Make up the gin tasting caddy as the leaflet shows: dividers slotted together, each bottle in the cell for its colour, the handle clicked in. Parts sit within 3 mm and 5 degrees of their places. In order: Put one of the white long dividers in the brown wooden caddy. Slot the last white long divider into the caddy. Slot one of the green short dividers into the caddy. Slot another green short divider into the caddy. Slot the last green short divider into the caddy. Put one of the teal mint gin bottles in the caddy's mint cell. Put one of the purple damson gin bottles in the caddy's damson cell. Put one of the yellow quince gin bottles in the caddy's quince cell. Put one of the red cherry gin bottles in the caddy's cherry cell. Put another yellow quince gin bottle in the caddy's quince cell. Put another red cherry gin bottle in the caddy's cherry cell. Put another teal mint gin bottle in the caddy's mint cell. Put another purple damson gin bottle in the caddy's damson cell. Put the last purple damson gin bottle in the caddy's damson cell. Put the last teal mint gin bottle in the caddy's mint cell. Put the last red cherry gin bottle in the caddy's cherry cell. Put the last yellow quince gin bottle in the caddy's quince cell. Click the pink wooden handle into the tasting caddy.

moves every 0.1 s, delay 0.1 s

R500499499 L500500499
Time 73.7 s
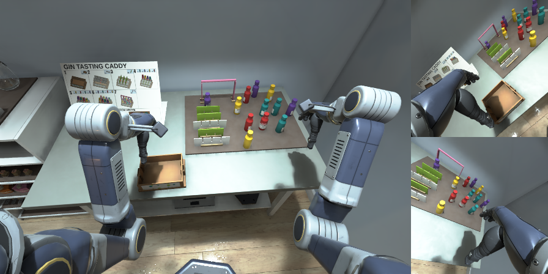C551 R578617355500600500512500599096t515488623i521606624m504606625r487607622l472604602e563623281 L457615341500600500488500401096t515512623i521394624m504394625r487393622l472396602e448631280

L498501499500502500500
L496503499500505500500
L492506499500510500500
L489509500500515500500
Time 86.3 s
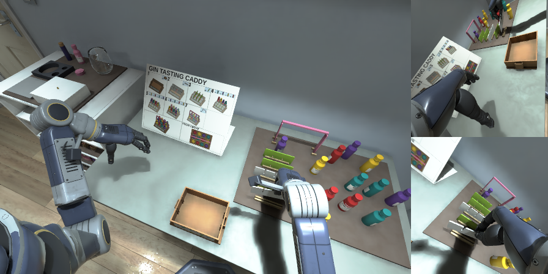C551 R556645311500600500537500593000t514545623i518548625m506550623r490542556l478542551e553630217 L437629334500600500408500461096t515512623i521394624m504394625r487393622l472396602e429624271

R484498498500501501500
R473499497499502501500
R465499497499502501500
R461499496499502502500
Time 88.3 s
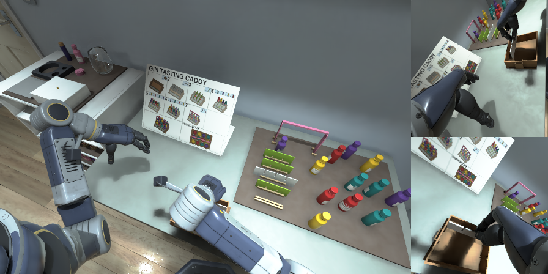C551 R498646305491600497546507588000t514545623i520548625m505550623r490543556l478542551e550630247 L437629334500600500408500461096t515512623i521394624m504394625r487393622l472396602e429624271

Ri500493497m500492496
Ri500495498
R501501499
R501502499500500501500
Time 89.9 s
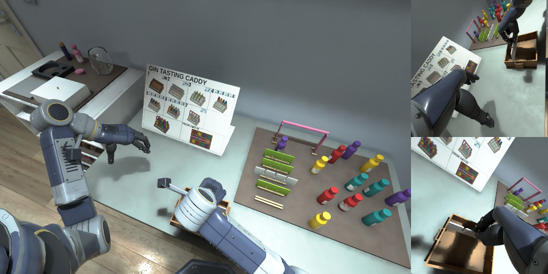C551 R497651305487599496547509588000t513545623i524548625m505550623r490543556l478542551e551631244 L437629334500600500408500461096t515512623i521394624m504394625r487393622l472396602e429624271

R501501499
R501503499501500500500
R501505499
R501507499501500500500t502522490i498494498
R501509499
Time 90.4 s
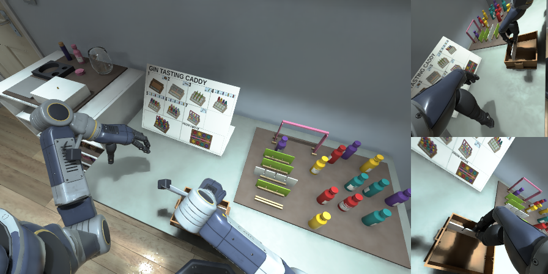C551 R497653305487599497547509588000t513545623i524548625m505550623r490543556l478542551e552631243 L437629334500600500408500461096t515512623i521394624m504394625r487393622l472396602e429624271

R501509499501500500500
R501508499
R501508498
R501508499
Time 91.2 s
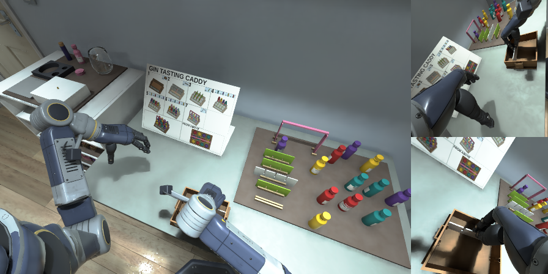C551 R498659305487599498547508588000t513545623i524548625m505551623r490543556l478542551e553631240 L437629334500600500408500461096t515512623i521394624m504394625r487393622l472396602e429624271

hold
R501500499
hold
Rt502517492i498495498m500493496
Rt501506498i499498499m500497499
Rt500499500i500501500m500501500
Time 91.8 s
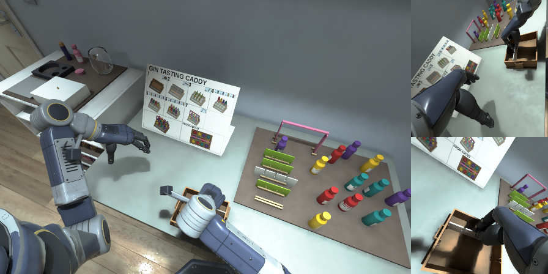C551 R498660305487599498547508588000t513545623i524548625m505551623r490543556l478542551e553631239 L437629334500600500408500461096t515512623i521394624m504394625r487393622l472396602e429624271

Rt500498500i500502500m500502500
Rt500497500i500504500m500503500
Rt500496500i500505500m500504500
Rt500485500i501516501m500514501r500498504l500498503
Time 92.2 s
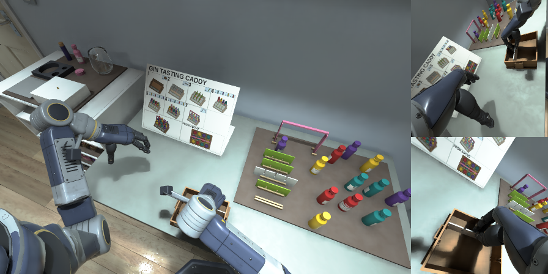C551 R498660305487599498547508588000t514543623i524551625m505553623r490543556l478542551e553631239 L437629334500600500408500461096t515512623i521394624m504394625r487393622l472396602e429624271

Rt501481501i500514501m501512502r500499503l501497505
Rt502480500i500511500r500498507l501497505
Rt502480501m501509503r500499504l501499505
Rt501479502m501512504
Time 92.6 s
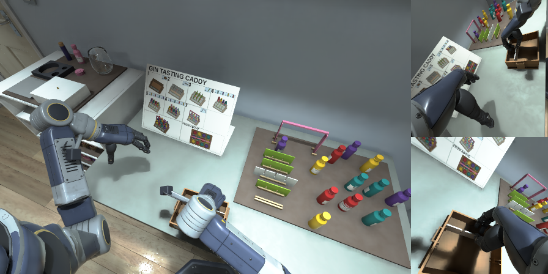C551 R498660305487599498547507588009t515536621i524564625m506557622r490541561l479539555e553631239 L437629334500600500408500461096t515512623i521394624m504394625r487393622l472396602e429624271

Rt501478503m501515505r500500502l500500503
Rt501478504i500503501m501517506r500500502
Rt501477504m501519506r500500502
Rt501477504i500503501m501520506r500500502
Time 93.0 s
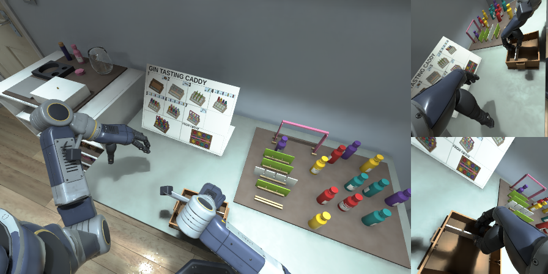C551 R497660305487599498547507588024t516524623i524565625m506561624r490540564l478539559e553631239 L437629334500600500408500461096t515512623i521394624m504394625r487393622l472396602e429624271

Rt500503501i500501500m501513502r500500502
Rt499513500i500499500m501508501
Rt499515499m501505500
Rm500502500
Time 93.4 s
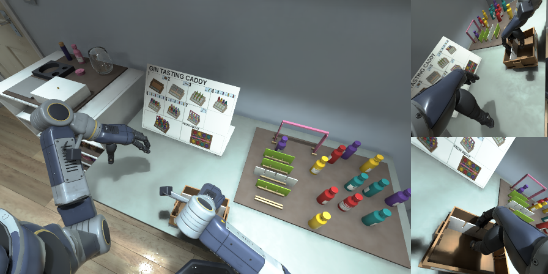C551 R497660305487599498547507588034t515521625i524567626m507574627r490540566l478539559e554631240 L437629334500600500408500461096t515512623i521394624m504394625r487393622l472396602e429624271

R502500500m500500499
R502499500t500502500m500499500
R502494500m500498500
R502487500
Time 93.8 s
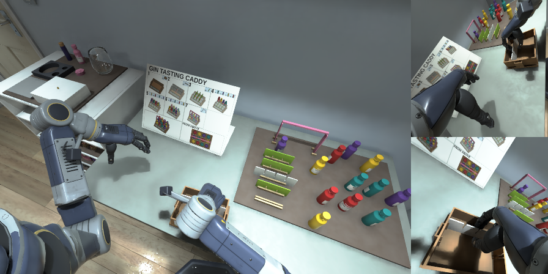C551 R498660305487599498547508588026t515527624i524566626m507570626r490540566l478539559e554631240 L437629334500600500408500461096t515512623i521394624m504394625r487393622l472396602e429624271

R501480500m499497500
R502475500m499496499
R508475502
R517479506501499499500m500498499
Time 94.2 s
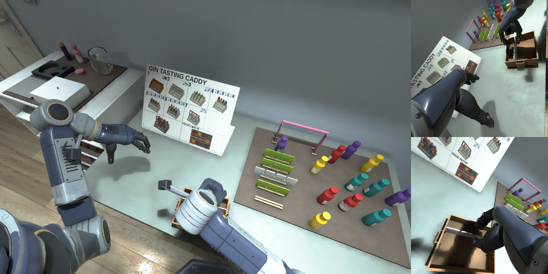C551 R498650305487599498547508588024t515528625i524566626m506568626r490540566l478539559e552631242 L437629334500600500408500461096t515512623i521394624m504394625r487393622l472396602e429624271

R531488513501499498500
R540495518500498498500
R543499520500498497500
R543500521501498497500
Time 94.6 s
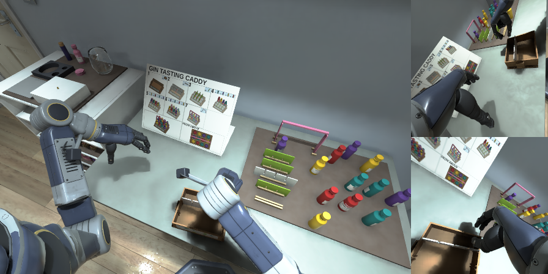C551 R512646312490599498545506589024t515528625i524566626m506567625r490540566l478539559e554631240 L437629334500600500408500461096t515512623i521394624m504394625r487393622l472396602e429624271

R543500521501498497500
R544500520501498498500
R543500518501498498500
R542500517501498497500
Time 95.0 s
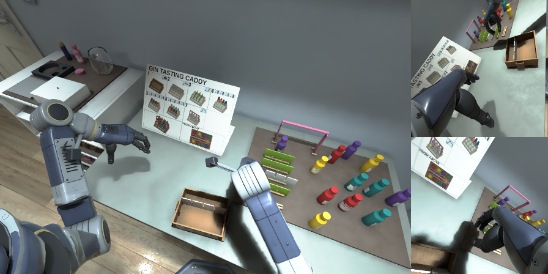C551 R531646322493600499542504591024t515528625i524566626m506567625r490540566l478539559e555631236 L437629334500600500408500461096t515512623i521394624m504394625r487393622l472396602e429624271

R542500518501498497500
R543500519501498498500
R544500520501498498500
R541502519501498497500
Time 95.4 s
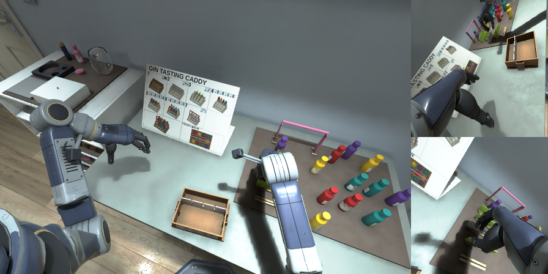C551 R550647330497600499539502592024t515528625i524566626m506567625r490540566l478539559e555631237 L437629334500600500408500461096t515512623i521394624m504394625r487393622l472396602e429624271

R531508515
R520516509501499499500
R509520503
R501521500
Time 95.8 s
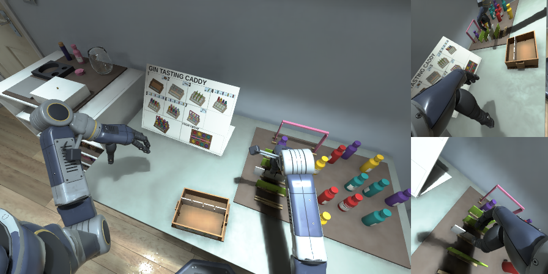C551 R561652336499600500537500593024t515528625i524566626m506567625r490540566l478539559e555631240 L437629334500600500408500461096t515512623i521394624m504394625r487393622l472396602e429624270

R498520499
R499516499
R500512499
R500508499
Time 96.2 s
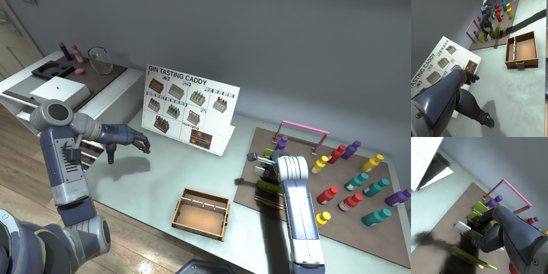C551 R561660336499600500537500593024t515528625i524566626m506567625r490540566l478539559e555631237 L437629334500600500408500461096t515512623i521394624m504394625r487393622l472396602e429624271

hold
hold
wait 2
Rt500505500i500494500m500495500
hold
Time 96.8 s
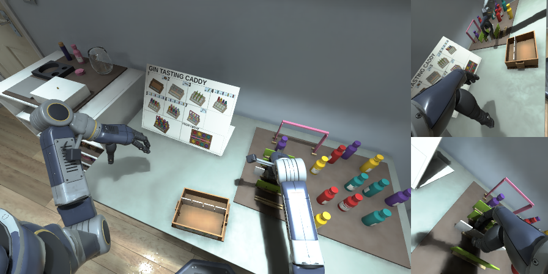C551 R561661336500600500537500593024t515528625i524566626m506567625r490540566l478539559e554631236 L437629334500600500408500461096t515512623i521394624m504394625r487393622l472396602e429624271

Rt500505500i500494500m500495500
Rt500505500i500493500m500495500
Rt500505500i500494500m500495500
Rt500505500i500493500m500495500
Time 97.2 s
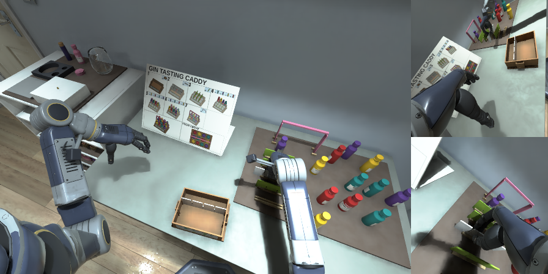C551 R561661336499600500537500593010t515534625i524558626m506560626r490540566l478539559e554631236 L437629334500600500408500461096t515512623i521394624m504394625r487393622l472396602e429624271

Rt500505500i500494500m500494500
Rt500505500m500495500
Rt500501500m500494500
R500500499t500505498i499495498m500499499
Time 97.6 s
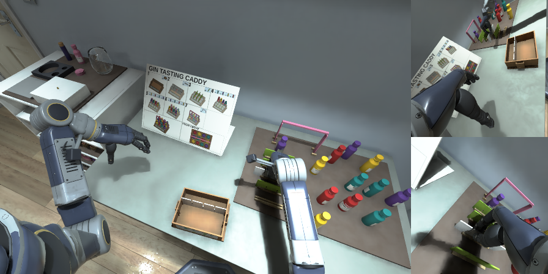C551 R561661336499600500537500593000t515538625i525553626m506554626r490540566l478539559e554631236 L437629334500600500408500461096t515512623i521394624m504394625r487393622l472396602e429624271

Rt500509497i498494498m500498498r500500498l501500498
Rt501514495i498493497m499498497r500500497
Rl501501497
R500498498i498492497m500496498r500500497
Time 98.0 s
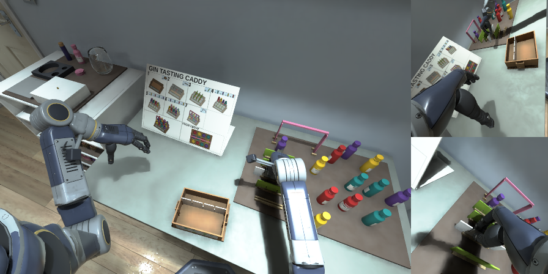C551 R561661336499600500537500593000t515539625i524552626m506553625r490540564l479539557e554631236 L437629334500600500408500461096t515512623i521394624m504394625r487393622l472396602e429624271

R501493498r500500497l500500498
R501486499i497491497l500500498
R501477499r500500497l500500498
R500471498
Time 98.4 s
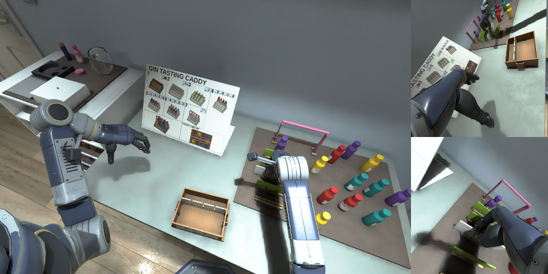C551 R561657336499600500537500593000t515539624i524551626m507553625r490540561l479540555e555631237 L437629334500600500408500461096t515512623i521394624m504394625r487393622l472396602e429624271

R501468498m499495498r500501497l500501498
R498470497
R488475492
R478482487499499500500r500501498l500501498
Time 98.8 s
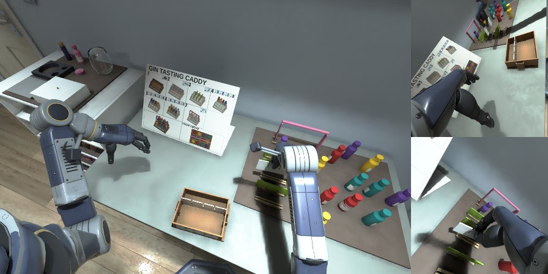C551 R560644335499600501537500593000t515539624i524551626m506553625r490541558l479541553e555631242 L437629334500600500408500461096t515512623i521394624m504394625r487393622l472396602e429624271

R470491482500498500500
R464497480500498500500
R461500479500498500500
R461500480500498500500t503513496r499502499
